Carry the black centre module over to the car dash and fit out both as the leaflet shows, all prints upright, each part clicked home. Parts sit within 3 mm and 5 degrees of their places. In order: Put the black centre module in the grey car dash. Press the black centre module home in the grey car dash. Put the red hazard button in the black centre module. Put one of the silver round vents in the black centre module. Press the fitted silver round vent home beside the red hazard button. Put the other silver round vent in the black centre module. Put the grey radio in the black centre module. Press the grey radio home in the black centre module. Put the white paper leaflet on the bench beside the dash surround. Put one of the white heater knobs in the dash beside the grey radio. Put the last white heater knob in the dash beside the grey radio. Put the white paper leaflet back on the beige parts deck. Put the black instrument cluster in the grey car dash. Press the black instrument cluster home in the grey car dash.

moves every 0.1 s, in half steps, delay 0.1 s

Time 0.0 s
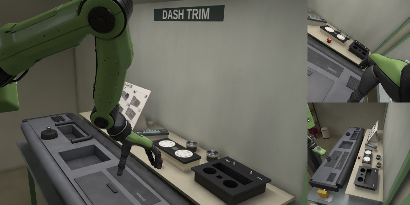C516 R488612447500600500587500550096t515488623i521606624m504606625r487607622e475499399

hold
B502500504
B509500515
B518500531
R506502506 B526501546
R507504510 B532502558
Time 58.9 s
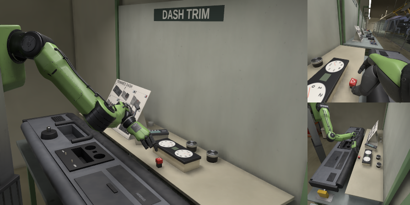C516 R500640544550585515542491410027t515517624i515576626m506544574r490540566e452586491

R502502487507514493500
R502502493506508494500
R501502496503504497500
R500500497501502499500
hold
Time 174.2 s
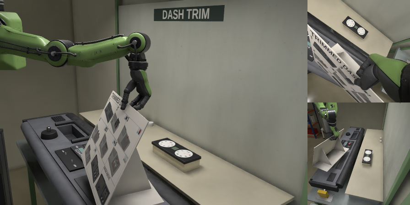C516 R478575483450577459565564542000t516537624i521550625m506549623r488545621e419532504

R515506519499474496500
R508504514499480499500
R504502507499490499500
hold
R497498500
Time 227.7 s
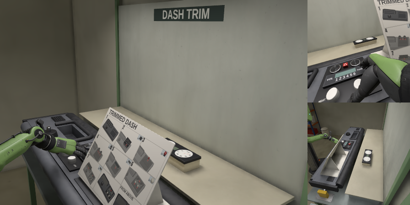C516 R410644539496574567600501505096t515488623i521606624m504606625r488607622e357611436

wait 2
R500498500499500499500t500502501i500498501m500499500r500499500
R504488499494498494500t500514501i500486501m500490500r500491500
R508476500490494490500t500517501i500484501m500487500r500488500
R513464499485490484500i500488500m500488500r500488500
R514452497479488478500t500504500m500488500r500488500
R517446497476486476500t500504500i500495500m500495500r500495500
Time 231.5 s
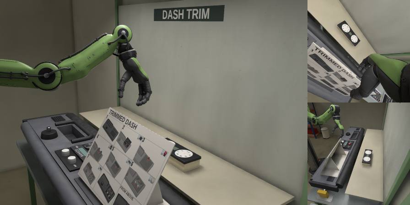C516 R481569492477582448575549544063t515508624i521585625m504586625r488587622e413545482

R517492472513492510500
R512494483508494506500
R507496490504496501500
R504498496503498500500
hold
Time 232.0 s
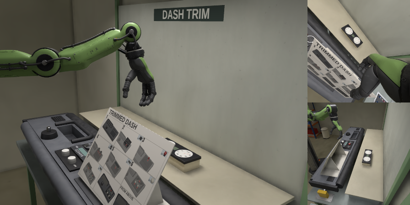C516 R483568487475584452570550551063t515508624i521585625m504586625r488587622e414537481

hold
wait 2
R500504500
R500514500e500516500
R499530499e500532500
R497542500e500544500
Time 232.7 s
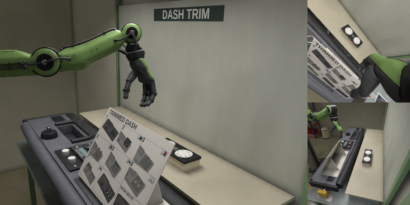C516 R484570487475585453570549551063t515508624i521585625m504586625r488587622e414537480

R500552500e500548500
R499558501e500548500
R497552500e500546500
R497546500e500546500
R497544500e500546500
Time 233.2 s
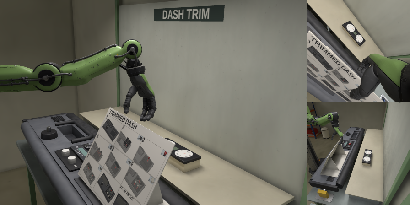C516 R484584487475584453570550551063t515508624i521585625m504586625r488587622e414552480

R497546500e500546500
R497540500e500544500
R499528499e500538500
hold
hold
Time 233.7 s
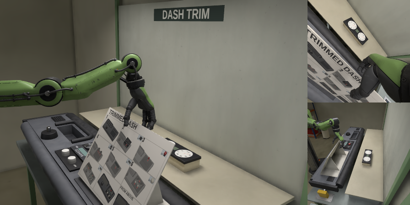C516 R484594487475585453570549551063t515508624i521585625m504586625r488587622e414563480

R499498501
hold
hold
Rt500504500i500496500m500496500r500496500
Rt500505500i500495500m500495500r500495500
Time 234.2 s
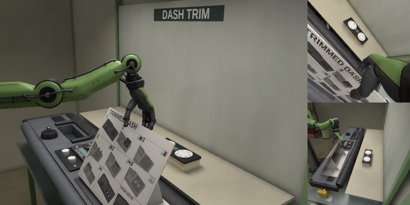C516 R484594487475585453570549551062t515508624i521585625m504586625r488587622e414562480

Rt500505500i500495500m500495500r500495500
Rt500505500i500495500m500495500r500495500
Rt500504500i500495500m500495500r500495500
Rt500504500i500495500m500495500r499495500
Rt500504500i501495500m500495500r499495500
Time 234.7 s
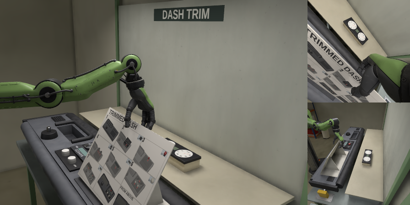C516 R484594487475585453570549551048t515515624i520578625m504578625r488579622e414562480

Rt500504500i501495500m500495500r500495500
Rt500504500i500495500m500495500r500495500
Rt500504500i500495500m500495500r500495500
Rt500504500i500495500m500495500r500495500
Rt500504500i500495500m500495500r500495500
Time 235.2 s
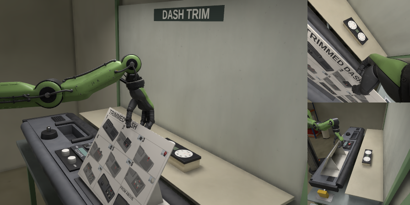C516 R484594487475585453570549551033t515521624i521569625m504570625r487571622e414562480

Rt500504500i500495500m500495500r500495500
Rt500504500i500495500m500495500r500495500
Rt500505500i500495500m500495500r500495500
Rt500505500i500495500m500495500r500495500
Rt500505500i500495500m500495500r500495500
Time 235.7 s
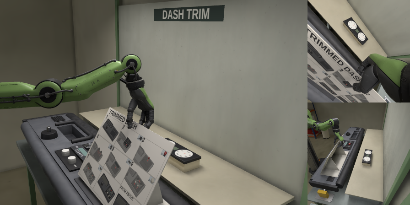C516 R484594487475585453570549551021t515526624i521562625m504562625r487563622e414562480

Rt500505500i500495500m500495500r500495500
Rt499505500i500494500m500495500r500495500
Rt499505500i500494500m500495500r500495500
Rt500505500i500494500m500495500r500494500
Rt500505500m500496500
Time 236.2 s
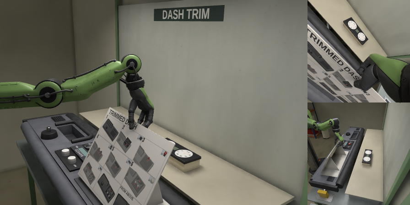C516 R484594487475585453570549551004t515535624i521553626m504554625r487555622e414562480

Rt500505500
Rt501514495i499491496m500497498r500495500
Rt503528487i498483492m500493495
Rt505537479i497477488m501489493r501493497
Rm501490494r502492496
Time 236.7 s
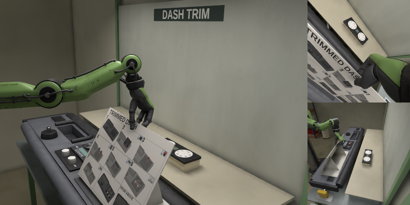C516 R484594487475585453570549551000t515538624i521551626m504551625r487550623e414562480

Rt505536480i497476488m501490495r502492496
Rr502493497
Ri497475487
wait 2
R499496499
R499488499e500490500
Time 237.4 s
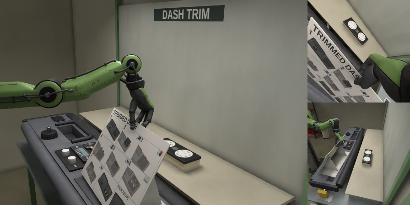C516 R484594487475585453570549551000t515539624i521551626m504550625r488549622e414562480

R499476501e500478500
R499462501e500466500
R496452501e500460500
R497444500e500456500
R497446500e500456500
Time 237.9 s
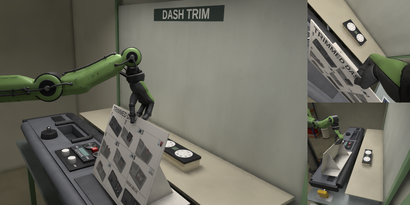C516 R484585487475585453570549552000t516538624i521551626m504549624r488546621e414553480

R497448500t503537480m500493496r500497498e500456500
R499454501e500456500
R499452501e500456500
R499452501e500456500
R497450500e500456500
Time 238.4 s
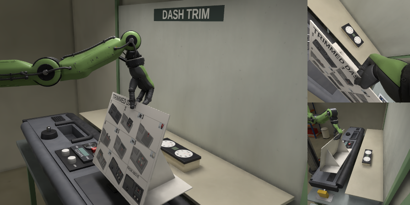C516 R484572487476585453571549552000t516538624i521551626m503549624r487546621e414540480

R497454500e500456500
R499452499e500456500
R500452500e500456500
R499452501e500456500
R499452501e500456500
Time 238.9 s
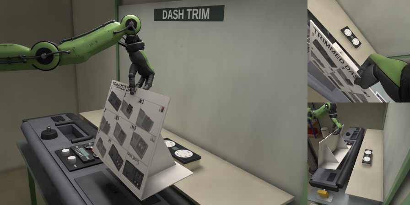C516 R484560487476585453571549552000t516538624i521551626m503549624r487547621e414528480

R497452500e500456500
R497458500e500458500
R497470500e500464500
R499484501499500501500e500480500
Rt502537480r501497499e500496500
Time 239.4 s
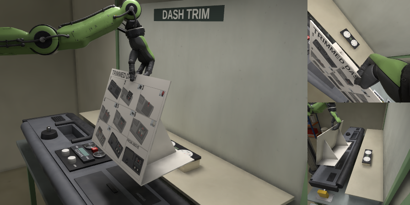C516 R484550487475585453570549551000t516538624i521551626m503549624r487547621e414518480

hold
hold
hold
R483504514498502507500
R471514531497502511500
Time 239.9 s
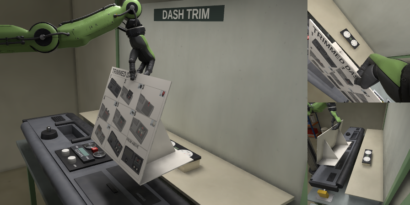C516 R484550488475584453570550551000t515538624i521551626m503549624r488547622e414518481

R461524552496502515500
R452530566495504518500
R448532576495506518500
R448532578494508514500
R448532581494508511500
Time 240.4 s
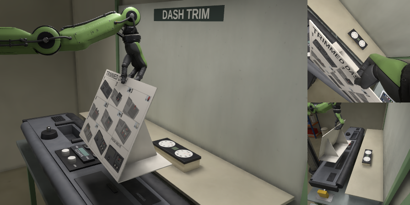C516 R474557501462579451565560547000t515538624i521551626m503549624r488547621e412521489

R452530583496508507500
R453530584497510503500
R453530584497510500500
R453528584499510499500
R455528583500510497500
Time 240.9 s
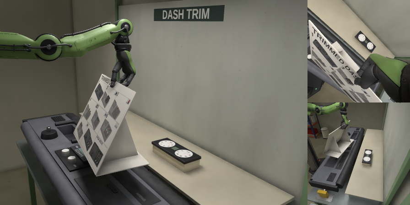C516 R460566526455575452566564539000t515538624i521551626m503549624r488547621e405529504

R456528581503510494500t501537479m502493497
R459526576503510494500
R467518560503508494500
R477512542503506494500
R488506520m500494497
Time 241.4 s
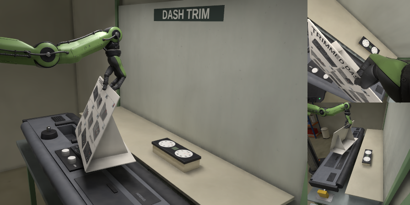C516 R450573545455579458572560535000t515538624i521551626m504549625r488547622e400535511

hold
R500498500
hold
B501500500
B505500502
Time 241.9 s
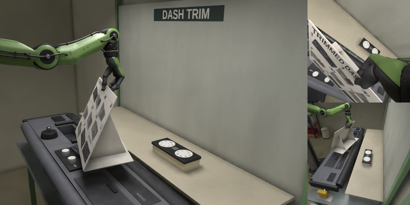C516 R449574547455580459573559535000t515538624i521551626m504549625r488547622e399537512

B513500506
B523500512
B533501520
B542502527
R498502510 B550502530
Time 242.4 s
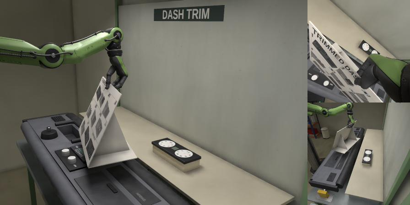C516 R453574555456580459573558536000t515538624i521551626m504549625r488547621e403536521

B557503531
B562503532
B566504532
B569504531
B570504530
